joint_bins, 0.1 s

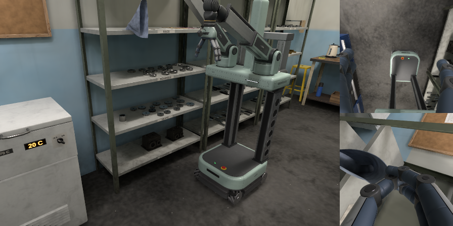R joints 10 134 271 -30 -81 14, 691 -409 1568, 60 -62 -51, 49 -23 84, 0, tips 0 12 138, 12 -8 141, -12 -8 142. L joints 0 115 275 0 -115 90, 683 170 1261, 0 0 -100, 0 -100 0, 126, tips 0 75 145, 12 -74 147, -12 -74 147. Torso joints 708. Camera 1621 976 1442, -60 -70 -38, -77 64 2

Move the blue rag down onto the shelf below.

129 127 127 141 120 120 0 128 128 128 128 128 128 128 128 128 128 128 128 128 128 128 255 128 128 128 128 128 128 128 128 128 128
